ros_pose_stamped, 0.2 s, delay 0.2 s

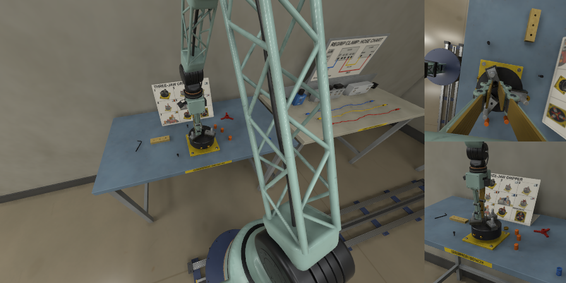R 688 114 148, 1 0 -100, 100 5 1, 19. Camera 56 190 745, 65 -17 -74, -26 -97 0
pose: {position: {x: 0.6877, y: 0.1142, z: 0.1480}, orientation: {x: 0.690, y: 0.724, z: 0.001, w: 0.003}}
gripper: {position: 0.0189}

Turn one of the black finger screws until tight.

pose: {position: {x: 0.6932, y: 0.1163, z: 0.1483}, orientation: {x: 0.423, y: 0.906, z: 0.001, w: 0.002}}
